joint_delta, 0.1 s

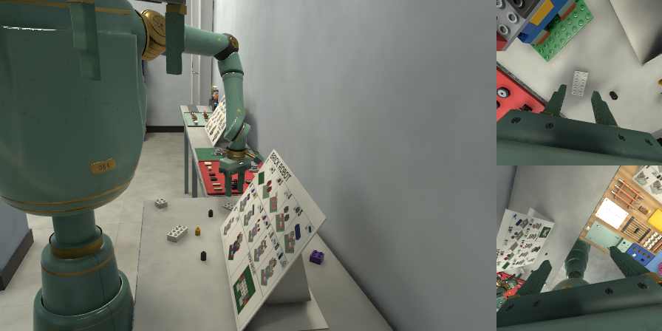R joints 126 30 -105 90 -99 114 -160, 451 -147 528, 0 0 -100, 0 -100 0, 110. L joints 33 90 -95 112 62 -38 45, 166 476 72, 0 0 -100, -14 -99 0, 48. Torso joints 477. Base. Camera 797 -432 567, -51 79 -34, 83 55 6

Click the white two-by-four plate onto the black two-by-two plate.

L485480490482459520556500 B500500500
